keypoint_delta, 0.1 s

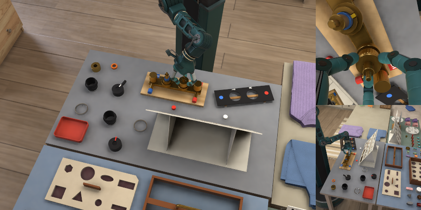R 75 1239 897, 0 100 -1, 95 0 31, 38, tips 0 -27 153, 24 14 152, -24 14 152. Base. Camera 1321, -3 85 53, 100 3 0

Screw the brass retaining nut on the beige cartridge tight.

R500500500514500506486500493t500517494i482489492m519488491 B500500500
